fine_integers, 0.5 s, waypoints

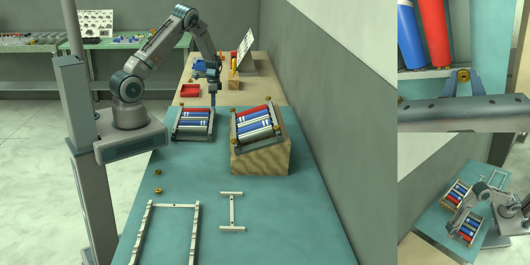R 573 159 917, 0 0 -100, 56 83 0, 24. Base. Camera -360 -1313 1637, 44 77 -46, 86 -51 -3
57341,15916,91689,-9271,-30009,-43,2397,0,0,0

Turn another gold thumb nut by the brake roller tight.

57334,15831,91577,-24592,-19548,-65,0,5,1,-6
